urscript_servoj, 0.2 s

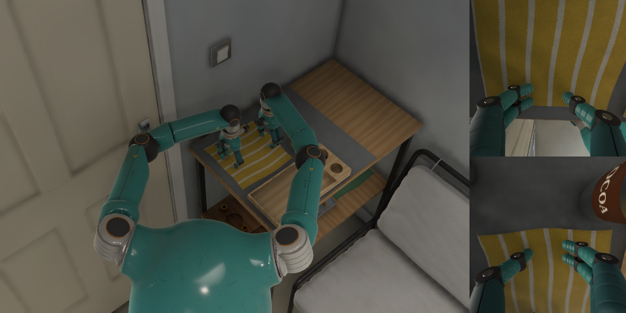R joints 102 37 -63 47 -99 92 -12, 663 -169 27, 0 0 -100, -74 -67 0, 44, tips 0 -31 146, 12 30 147, -12 30 147. L joints 108 24 -72 66 -93 90 -73, 555 -41 27, 1 0 -100, -74 -68 0, 44, tips 0 32 146, 12 -30 147, -12 -30 147. Torso joints 417. Base. Camera -665 -126 1604, 62 4 -79, 6 -100 1
servoj([1.7727, 0.6497, -1.1078, 0.8170, -1.7237, 1.6108, -0.2069]) # right
rq_move(165) # right
set_thumb([0.000, -0.031, 0.146]) # right
set_index([0.012, 0.030, 0.147]) # right
set_middle([-0.012, 0.030, 0.147]) # right
servoj([1.8824, 0.4217, -1.2653, 1.1461, -1.6313, 1.5645, -1.2798]) # left
rq_move(165) # left
set_thumb([0.000, 0.032, 0.146]) # left
set_index([0.012, -0.030, 0.147]) # left
set_middle([-0.012, -0.030, 0.147]) # left
set_torso([0.417])
set_base([0.000, 0.000, 0.0000])

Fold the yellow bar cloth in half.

servoj([1.7621, 0.6438, -1.1112, 0.8141, -1.7272, 1.5963, -0.2069]) # right
set_index([0.012, 0.030, 0.146]) # right
set_middle([-0.012, 0.030, 0.146]) # right
servoj([1.8752, 0.4194, -1.2693, 1.1452, -1.6361, 1.5567, -1.2802]) # left
rq_move(164) # left
